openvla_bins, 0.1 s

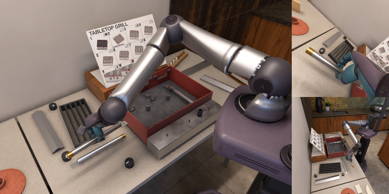R -188 154 867, -1 77 63, -69 -46 55, 16, tips 16 31 124, 23 62 125, 7 62 125, -10 43 56, -22 42 50. Base. Camera 833, 1 -77 -64

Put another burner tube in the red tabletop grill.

136 121 136 128 119 120 4 128 128 128 128 128 128 128 128 128 128 128 128 128 128 128 128 128 128
